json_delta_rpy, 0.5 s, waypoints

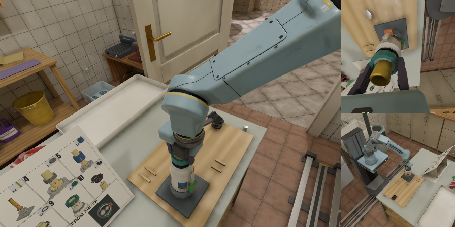R 558 95 201, -1 1 -100, -100 -1 1, 53. Camera 411 306 603, 50 -54 -68, -79 -61 -9

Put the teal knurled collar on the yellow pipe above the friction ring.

{"arm": {"position": {"x": 3.1, "y": 4.0, "z": 0.2}, "rotation": {"roll": -0.7, "pitch": -0.5, "yaw": -29.1}, "grip": 0.61}}
